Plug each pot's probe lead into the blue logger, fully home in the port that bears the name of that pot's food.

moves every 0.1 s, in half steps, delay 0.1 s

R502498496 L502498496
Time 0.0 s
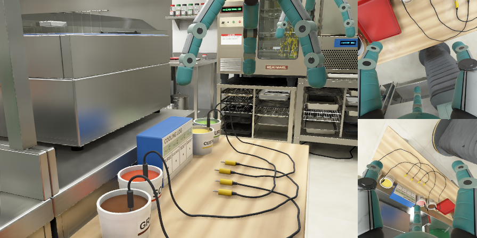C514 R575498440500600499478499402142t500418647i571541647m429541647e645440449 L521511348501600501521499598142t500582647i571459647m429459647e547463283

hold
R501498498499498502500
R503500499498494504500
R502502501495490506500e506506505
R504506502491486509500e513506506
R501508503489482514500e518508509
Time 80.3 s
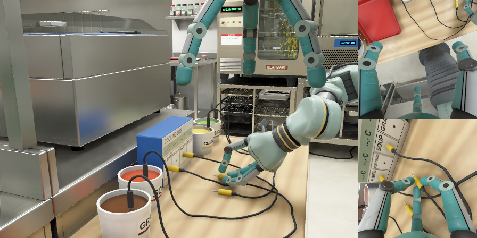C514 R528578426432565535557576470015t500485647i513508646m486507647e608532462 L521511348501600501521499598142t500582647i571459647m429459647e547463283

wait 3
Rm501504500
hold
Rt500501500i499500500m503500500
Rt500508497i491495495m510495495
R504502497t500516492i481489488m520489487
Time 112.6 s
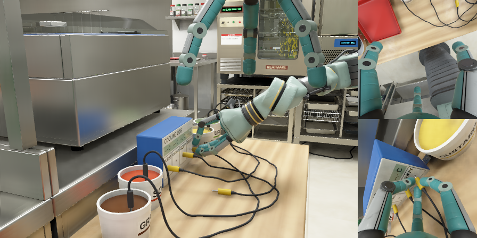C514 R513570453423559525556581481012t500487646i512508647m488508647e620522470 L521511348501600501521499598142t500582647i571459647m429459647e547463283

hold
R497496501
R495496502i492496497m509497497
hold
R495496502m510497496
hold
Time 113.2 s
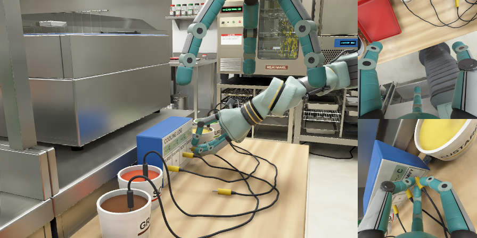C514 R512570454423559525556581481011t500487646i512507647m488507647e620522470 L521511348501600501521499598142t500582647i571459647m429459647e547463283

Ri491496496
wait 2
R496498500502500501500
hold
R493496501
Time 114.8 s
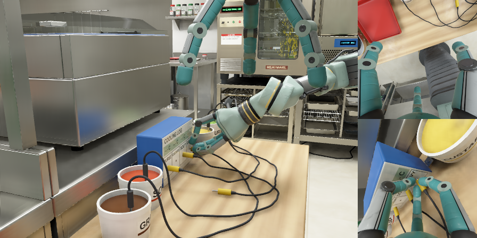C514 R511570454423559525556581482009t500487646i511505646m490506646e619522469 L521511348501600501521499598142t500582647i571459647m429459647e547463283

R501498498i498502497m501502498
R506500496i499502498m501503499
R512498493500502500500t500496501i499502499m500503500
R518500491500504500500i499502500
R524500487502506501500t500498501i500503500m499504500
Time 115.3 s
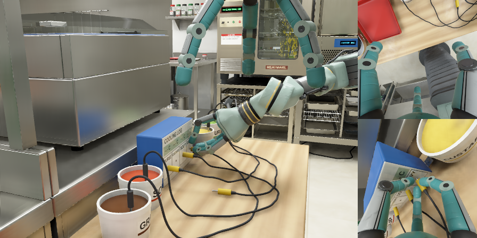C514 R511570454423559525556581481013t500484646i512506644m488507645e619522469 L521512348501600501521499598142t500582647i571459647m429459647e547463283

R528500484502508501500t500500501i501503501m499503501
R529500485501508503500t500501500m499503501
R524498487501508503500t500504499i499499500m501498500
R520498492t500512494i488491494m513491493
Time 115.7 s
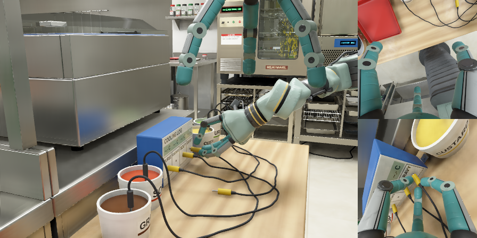C514 R515571452424558528555581480018t500482647i513509645m487510646e621523470 L521511348501600501521499598142t500582647i571459647m429459647e547463283

R512496493t500501500i501499501m500498501
Rt500505498i495496497m505496497
Rt500495503i506504503m494503503
hold
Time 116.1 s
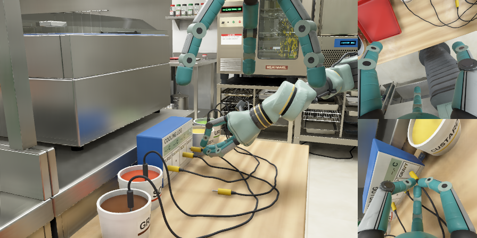C514 R517571451424558530553582479006t500488645i509505644m491505644e622524470 L521511348501600501521499598142t500582647i571459647m429459647e547463283

Rt500499501i501501502m499500501
Rt500512494i486492492m515491491
Rt500503499i497498499m504498499
Rt500512494i486492491m514492491
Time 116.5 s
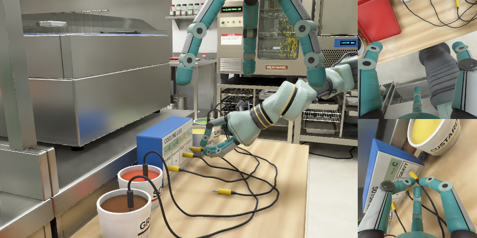C514 R518571451424558530554582479004t500490645i508505644m492504644e622524470 L521511348501600501521499598142t500582647i571459647m429459647e547463283

Rt500498503i502502503m498502503
Rt500503498i494497497m505497497
Rt500515491i480489485m520489485
Rt500503499i496498498m504498498
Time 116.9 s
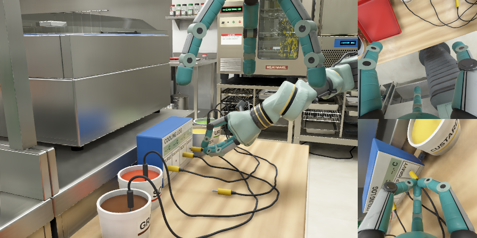C514 R518571451424558530554582479001t500491645i507504645m493504645e622524470 L521511348501600501521499598142t500582647i571459647m429459647e547463283

Rt500511494i485492490m515492490
Rt500520487i475486479m525486479
hold
Rt500517489i477487481m523487482
Rt500499501i498499500m502500500
Rt500506496i489494493m511494493
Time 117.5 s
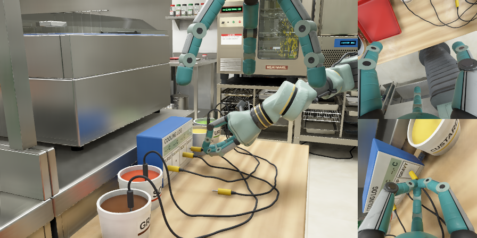C514 R518571451424558530554582479000t500494644i506503644m494503644e622524470 L521511348501600501521499598142t500582647i571459647m429459647e547463283

Rt500511493i483490488m516491489
Rt500496502i502501502m498502502
R500498500t500496503i503502503m497502503
Ri503502503m497502503
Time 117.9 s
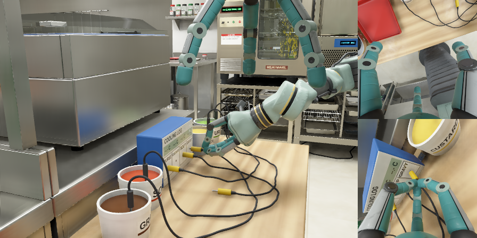C514 R518571451424558530554582479000t500493645i507504645m493504644e622524470 L521511348501600501521499598142t500582647i571459647m429459647e547463283

R497500501i502501501
hold
R496498500i500500499
R496496500
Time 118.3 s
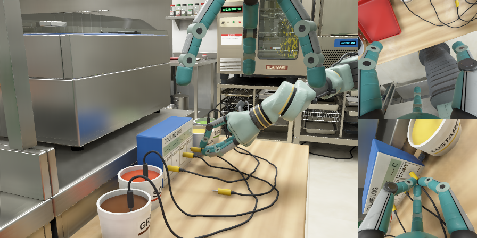C514 R517571452424558530554582479006t500490647i510506647m490505647e621524470 L521511348501600501521499598142t500582647i571459647m429459647e547463283

R493496501
Rm500500499
Ri499499500m501500499
hold
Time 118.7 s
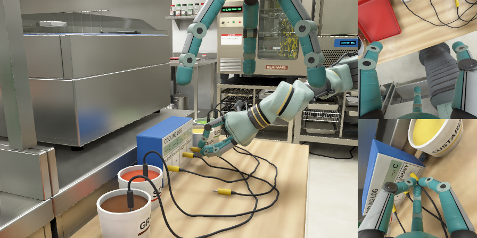C514 R516571452424558530554582479006t500490647i510506647m490506647e621524469 L521511348501600501521499598142t500582647i571459647m429459647e547463283

hold
R498496499
R496496500i498499499m502499499
R493496501
R493496501
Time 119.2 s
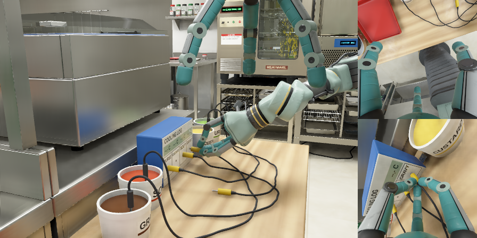C514 R515571452424558530554582479006t500490647i510505647m490506647e620524469 L521511348501600501521499598142t500582647i571459647m429459647e547463283

R493494501m502499499
R490494502
R489494504
R488496503m503498499
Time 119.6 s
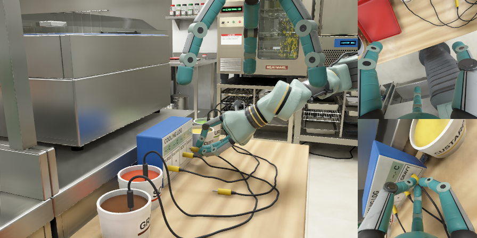C514 R515571453424558530554581478007t500490647i509507647m490507647e620524469 L521511348501600501521499598142t500582647i571459647m429459647e547463283

R487496505m503497499
R487496505m503496499
R487496505i498496500
R486496506i498495499
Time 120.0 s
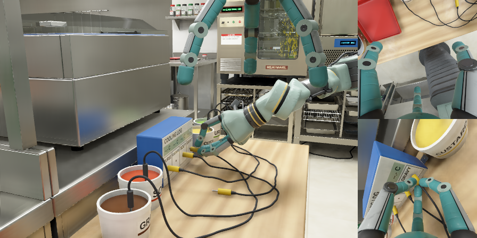C514 R514570453424558530554581479007t500490647i510507647m490507647e619524469 L522511348501600501521499598142t500582647i571459647m429459647e547463283

R488496503m503495498
R489494504i497495499
Rm503494499
R489496504m503494499
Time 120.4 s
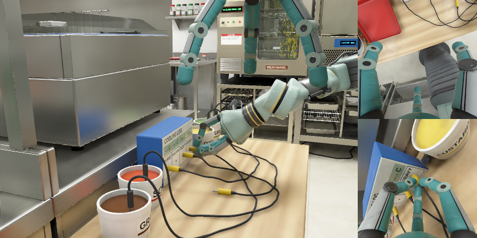C514 R513570453425558530554581478007t500490647i510507647m491507647e619524469 L522511348501600501521499598142t500582647i571459647m429459647e547463283

Ri497494498m503494498
hold
Rm503493498
Ri497494498
R490496502i497494498
R495496502m504493497
R497496501i496494498
R500498500i496494498
R501498498
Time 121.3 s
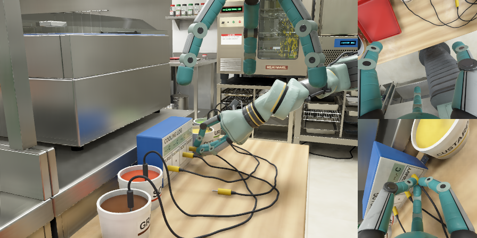C514 R514571453425558530554581478006t500490647i510505647m491505647e619524469 L521511348501600501521499598142t500582647i571459647m429459647e547463283

R504498497
R504496495t500500499m504496498
R506496496
Rt500501499i496497498m504498498
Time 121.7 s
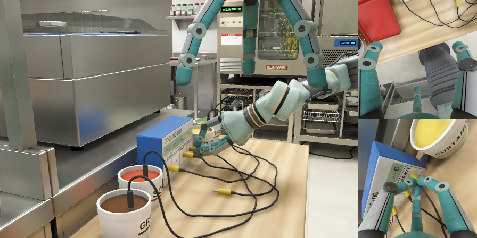C514 R514571453424558530554581479005t500489647i510503647m490503646e619524469 L521511348501600501521499598142t500582647i571459647m429459647e547463283

R504496495i495498498
Ri496500498m504500498
Rm504501499
Ri496501498
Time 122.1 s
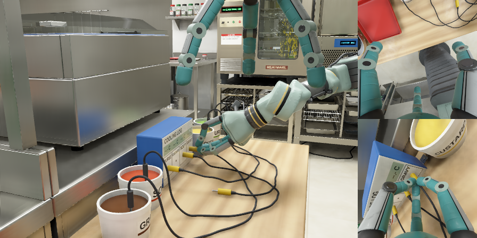C514 R514571453424558530553582479003t500489646i509502646m491502646e620524469 L521511348501600501521499598142t500582647i571459647m429459647e547463283

Ri496502499m503502499
Rt500496500i500504499m499505499
R506496496t500493500i504507499m495508499
R509492495t500497500i502506499m497506500
R514480494t500492500i509509500m491507501
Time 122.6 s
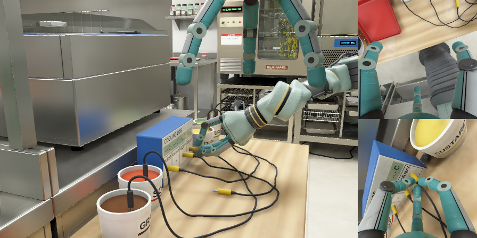C514 R515571452424558530554582479011t500485646i510506645m489507645e620524469 L521511348501600501521499598142t500582647i571459647m429459647e547463283

R515470492i508505501m492503501
R514472494i507502501m494502501
R509482495
Ri501499501
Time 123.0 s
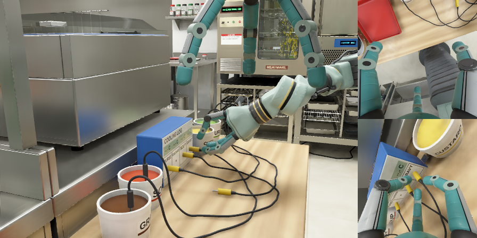C514 R517567452424558530554582479028t500478646i518512646m482511646e621523470 L521511348501600501521499598142t500582647i571459647m429459647e547463283

hold
hold
R504492495
R509486491
R513480482
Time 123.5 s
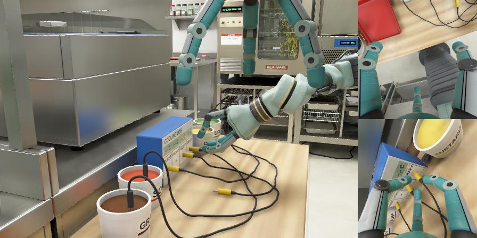C514 R517567452424558530554582479028t500478646i519511647m481511646e622522470 L521511348501600501521499598142t500582647i571459647m429459647e547463283

R516478472
R517480457500498500500
R518482444
R518486426
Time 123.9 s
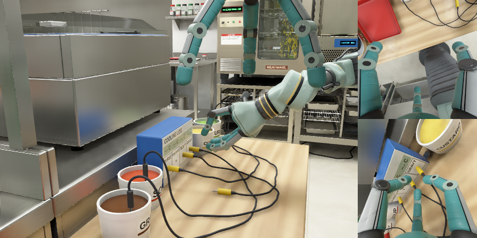C514 R520564447424558530554582479028t500478646i519511647m481511646e622522470 L521511348501600501521499598142t500582647i571459647m429459647e547463283

R519490416500498500500
R518496404
R517502397500498500500e441520471
R515508396
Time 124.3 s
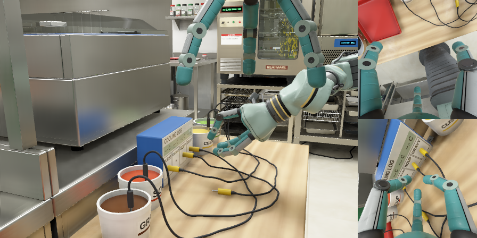C514 R523563433424558529554582479028t500478646i519511647m481511646e617524468 L521511348501600501521499598142t500582647i571459647m429459647e547463283

R513512400
R509518409500498500500
R506522419
R504524433
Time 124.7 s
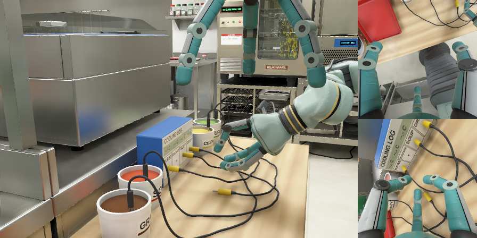C514 R525565417423558528554582480028t500478646i519511647m481511646e606528462 L521511348501600501521499598142t500582647i571459647m429459647e547463283

R504526446500498500500
R503524462
R501522474
R501512485
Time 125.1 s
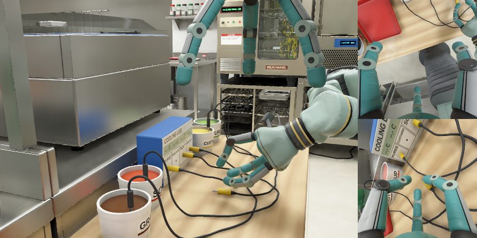C514 R525570408423558527554582480028t500478646i519511647m481511646e600534456 L521511348501600501521499598142t500582647i571459647m429459647e547463283

R500504491
hold
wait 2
R503502499500498500500t500503499i496498498m503498498
R503508499t500513495i484490492m516490492
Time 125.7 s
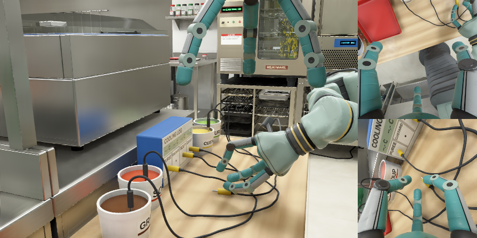C514 R525572407423558527554582480028t500478646i519511647m481511646e600536455 L521511348501600501521499598142t500582647i571459647m429459647e547463283

R504514502501496498500t500504499i494497498m505497498
R502518501503494499500t500512494i484491491m516491491
R501518503t500494503i508505504m492504504
R502520501500494500500m491505505
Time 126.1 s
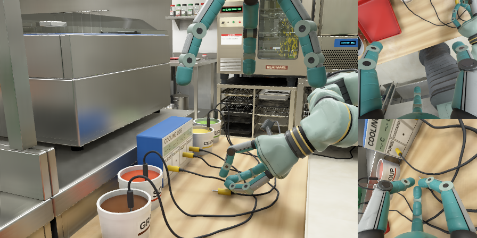C514 R525574408423558526555582482005t500487643i508504642m492505641e601536455 L521511348501600501521499598142t500582647i571459647m429459647e547463283

R502516501t500492504
R502512501500496500500
R503508499
hold
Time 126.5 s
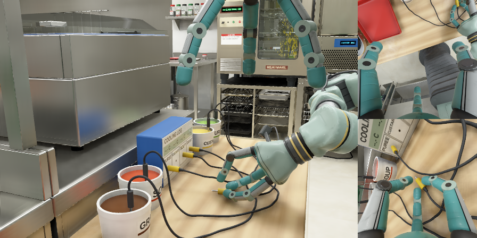C514 R525577408422558524556581483022t500481646i516510646m484509646e602537456 L521511348501600501521499598142t500582647i571459647m429459647e547463283

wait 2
R501498498t500501500i499500500m501500500
Rt500503499i497498499m504498499
hold
R501498498t500503499i497498499
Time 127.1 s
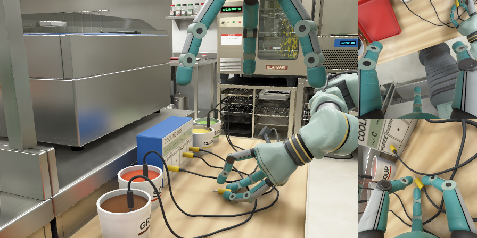C514 R525578408422558524556581484021t500482646i516509646m484509646e603537456 L521511348501600501521499598142t500582647i571459647m429459647e547463283

R501498498m502499499
hold
Rt500501500i498499500
hold
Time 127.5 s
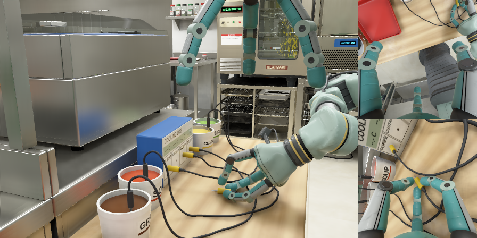C514 R525578408422558524556581484015t500484645i514507645m487507645e603537456 L521511348501600501521499598142t500582647i571459647m429459647e547463283

Rm502499500
Rt500501500
hold
Rt500501500i498499499
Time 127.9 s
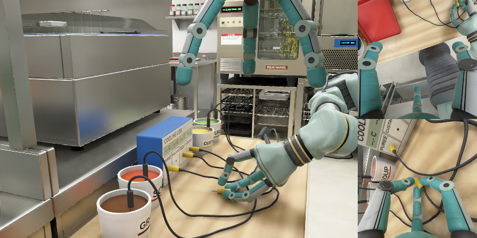C514 R525578408422558524556581484014t500485645i513507646m487507645e603537456 L521511348501600501521499598142t500582647i571459647m429459647e547463283

Rt500501500m503499499
Ri497499499
hold
hold
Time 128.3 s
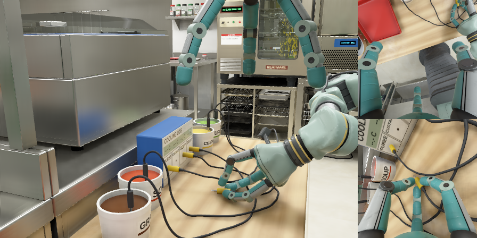C514 R525578408422558524556581484013t500486645i513507645m488506646e603537456 L521511348501600501521499598142t500582647i571459647m429459647e547463283

hold
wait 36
R501498498
hold
hold
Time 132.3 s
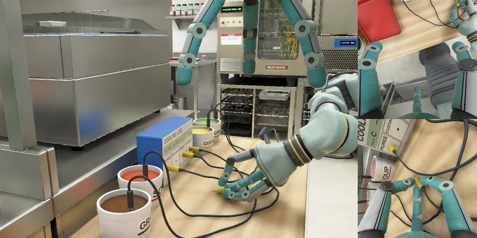C514 R525578408422558524556581484012t500487645i513506646m487506646e603537456 L521511348501600501521499598142t500582647i571459647m429459647e547463283

hold
hold
R502500496
hold
hold
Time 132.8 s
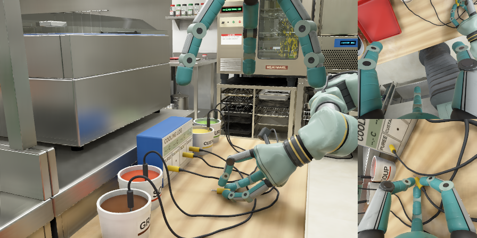C514 R525579408422558524556581484012t500487645i513506646m487506646e603537456 L521511348501600501521499598142t500582647i571459647m429459647e547463283

R503498499
hold
hold
hold
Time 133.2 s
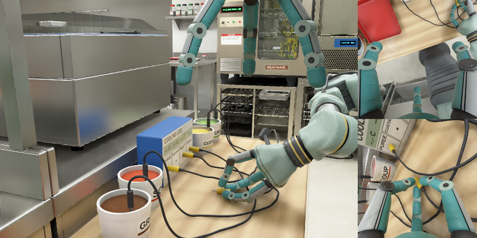C514 R525579408422558524556581484012t500487645i513506645m487506646e603537456 L521511348501600501521499598142t500582647i571459647m429459647e547463283

hold
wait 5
Rt500508496i488495494m512495494
Rt500518489i476488483m524488483
Rt500526482i466482470m534482469
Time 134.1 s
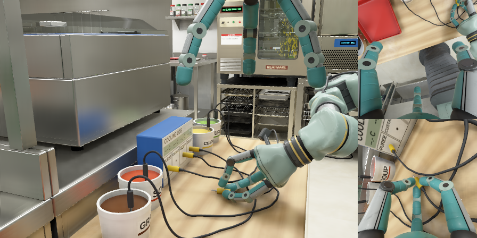C514 R525579408422558524556581484009t500489644i512505645m488505645e603537456 L521511348501600501521499598142t500582647i571459647m429459647e547463283

Rt500517489i470486475m531486475
Rt500512492i472488478m528488478
hold
Rt500510493i474489480m527490480
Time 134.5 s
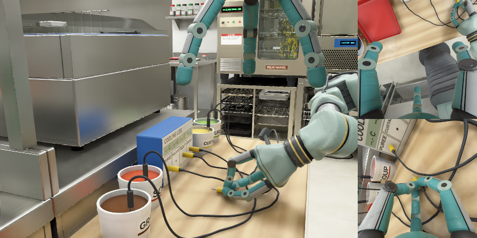C514 R525579408422558524556581484000t500497640i510502644m490500644e603537456 L521511348501600501521499598142t500582647i571459647m429459647e547463283

Ri475491481m526491481
Rt500509494i475491482m525491482
Ri476492483
Rt500508495m524492483
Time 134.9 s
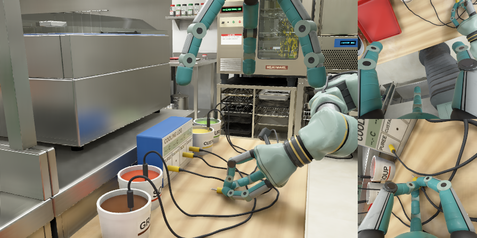C514 R525579408422558524556581484000t500497640i510501643m490500643e603537456 L521511348501600501521499598142t500582647i571459647m429459647e547463283

Ri477491484m523491483
R501496498t500505497i481493487m519493487
R499494497t500496502i492499496m508499496
Rt500488506i503505502m497505502
R499494497t500487506i506507503m494507503
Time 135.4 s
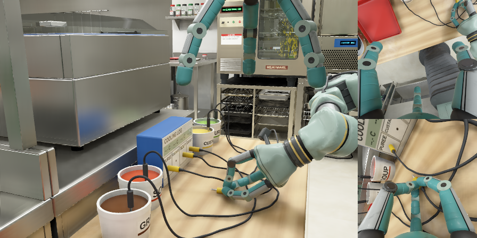C514 R525579408422558524556581484000t500496641i510501643m490500643e603537456 L521511348501600501521499598142t500582647i571459647m429459647e547463283

hold
Rt500497501i502505502m499505502
hold
R503498499t500501500i499501500
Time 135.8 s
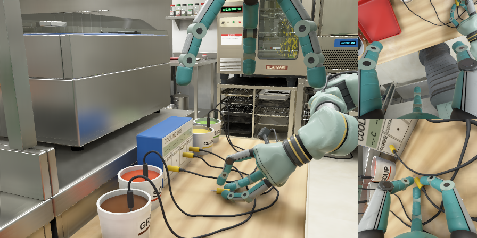C514 R524578408422558524556581484017t500484646i515507646m485507646e603537456 L521511348501600501521499598142t500582647i571459647m429459647e547463283

Ri499500500m501500500
R503500499m502499499
Rt500508496i489494494m512493493
Rt500518490i477487485m524487484
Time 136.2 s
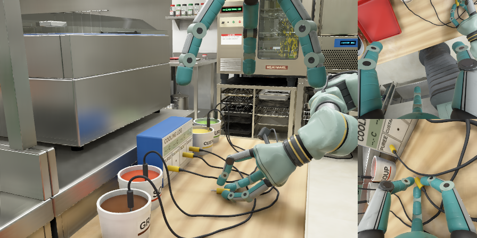C514 R524578408422558524556582484015t500485646i514508646m486507646e603537456 L521511348501600501521499598142t500582647i571459647m429459647e547463283

R501498498t500524485i469483475m531483475
Rt500516490i471487478m529487478
Rt500509495i475491483m525491483
Rt500507496i477492485m523492485
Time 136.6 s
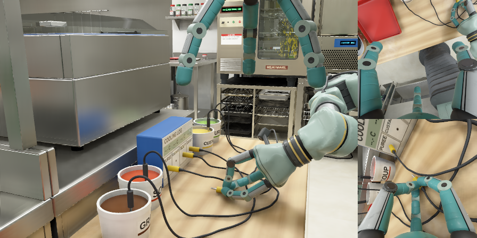C514 R524579408422558524556581484000t500497640i511502644m490501644e603537456 L521511348501600501521499598142t500582647i571459647m429459647e547463283

Rt500505497i479494487m522493486
R501498498t500504499i482495490m519494489
Rt500501500i485497492m516496491
Rt500500501i487498494m514497493
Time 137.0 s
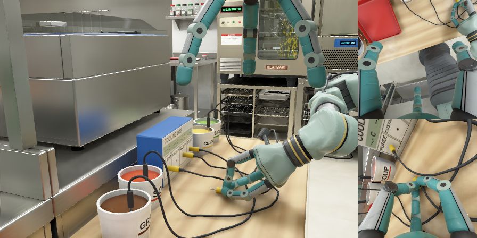C514 R524579408422558524556581484000t500497641i510500644m490500644e603537456 L521511348501600501521499598142t500582647i571459647m429459647e547463283

Rt500498501i490500496m511499495
Rt500496502i493502498m508501497
Rt500495503i495503500m506502499
Rt500495503i497504500m504503500
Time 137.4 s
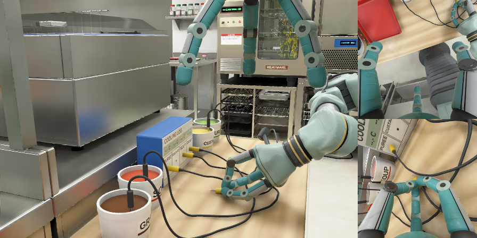C514 R524579408422558524556582484001t500495642i510500644m490501645e603537456 L521511348501600501521499598142t500582647i571459647m429459647e547463283

Rt500492504i503506502m498505502
Ri503507502m498506502
Ri503507503m497507502
Ri501507502m499507502
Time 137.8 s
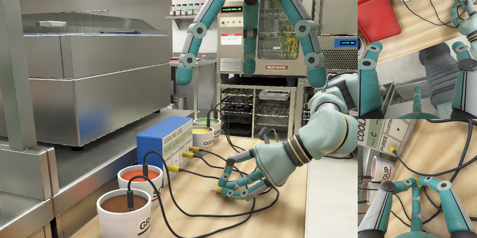C514 R524578408422558524556582484009t500487646i512504646m488503646e603537456 L521511348501600501521499598142t500582647i571459647m429459647e547463283

Rm500505501
Rm500504500
Ri499504500m501504500
hold
Ri498503500
Ri498503500
Rm502503500
hold
Ri497503500
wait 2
Rm503503500
Ri497502499
hold
